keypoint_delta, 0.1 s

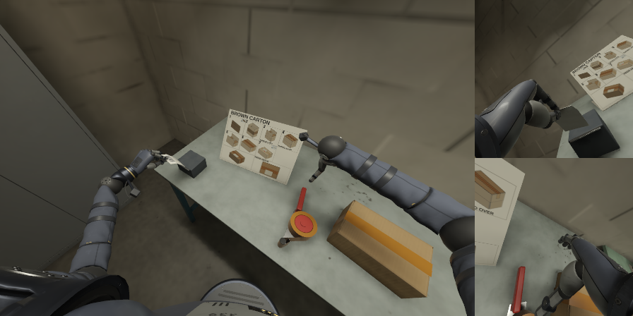R 346 525 408, -2 100 -6, 79 5 61, 96, tips 15 -31 112, 21 123 112, 4 124 113, -12 125 110, -29 120 89. L -329 540 500, 44 62 65, -35 79 -51, 0, tips 15 -38 124, 17 -48 125, 6 -45 63, -10 -42 56, -21 -41 51. Base. Head 9 47. Camera 1511, 0 73 68, 100 0 0

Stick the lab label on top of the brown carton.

R500500500t499500500i500501500m500500500r500500500l501500500 L498468497501498500501498500t502490497i501506498m500499499r500499499l500499499 B500500500
